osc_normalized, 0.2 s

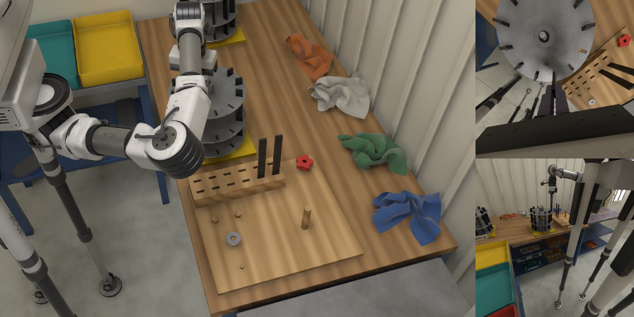R 566 176 1104, 0 0 -100, 96 -29 0, 5. Base. Camera 615 -806 1987, 4 64 -77, 100 -7 0

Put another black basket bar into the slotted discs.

[0.000, -0.001, -0.168, 0.000, 0.000, 0.000, 0.99, 0.000, 0.000, 0.000]
